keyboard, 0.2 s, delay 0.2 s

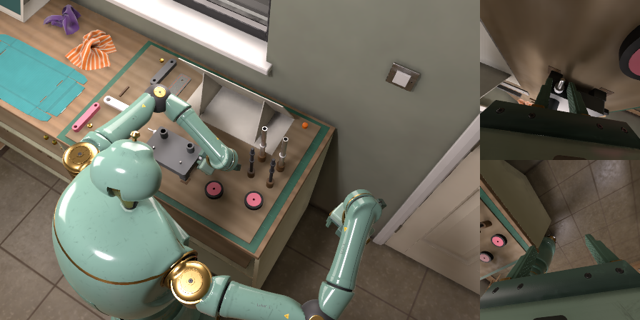R 302 1190 411, -1 100 1, 69 1 -72, 94. L -130 1396 778, -39 80 45, -51 22 -83, 30. Base. Camera 2248, 0 88 48, 100 0 0

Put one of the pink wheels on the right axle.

R> a22 w14 i5 q1 j5 L> d3 r25 w9
